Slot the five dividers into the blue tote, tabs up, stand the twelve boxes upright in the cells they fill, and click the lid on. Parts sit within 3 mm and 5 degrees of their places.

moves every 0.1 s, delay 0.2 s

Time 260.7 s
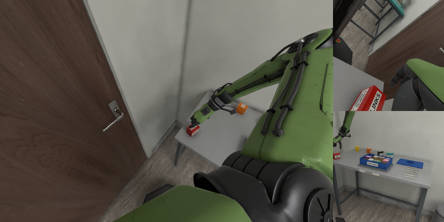C552 R545646345486597521420501441052t515502625i515592626m506544574r490540565e589535323 E475552

hold
hold
hold
R498498501
R496496501
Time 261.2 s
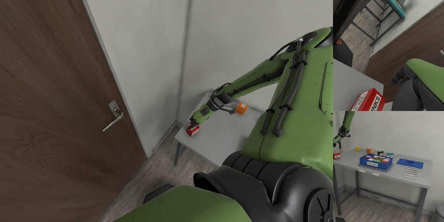C552 R544646345485597521420500440052t515502625i515592626m506544574r490540565e589535323 E475552

R496496501
hold
hold
hold
R500503500
R500509500e501509499
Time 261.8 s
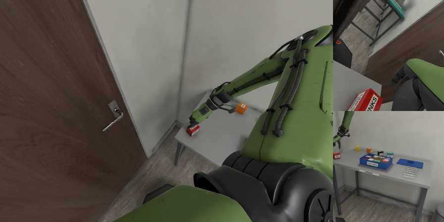C552 R543644345485597521420500440052t515502625i515592626m506544574r490540565e588534323 E475552

R500518500e501518499
R500524500e501523499
R500525500e501525500
R499521500e501521499
R499513500e501513500
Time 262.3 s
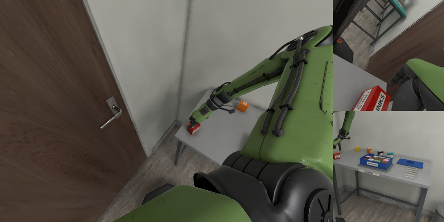C552 R543645345485597521420501441052t515502625i515592626m506544574r490540565e589533323 E475552

hold
hold
hold
hold
Rt500502500i500497500
